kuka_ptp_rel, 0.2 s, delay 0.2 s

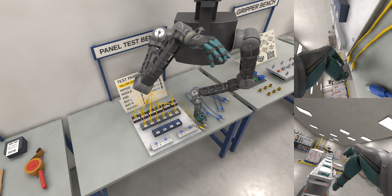R joints 59 12 -35 133 27 -82 47, 439 58 738, 47 60 -65, 63 28 72, 96, tips 15 -12 123, 21 106 124, 4 106 125, -13 107 122. L joints -11 18 -83 88 -67 -94 50, 159 92 47, 36 72 -59, -89 45 0, 15, tips 15 -26 124, 15 -68 125, 7 -44 74, -10 -40 66. Torso joints 568. Base. Camera 1067 -33 1109, -70 -24 -68, -25 97 -9

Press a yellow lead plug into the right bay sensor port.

L: PTP_REL {A1 0.24, A2 -1.81, A3 0.04, A4 -5.34, A5 -0.11, A6 1.80, A7 2.89}
L: GRIP(14.8)
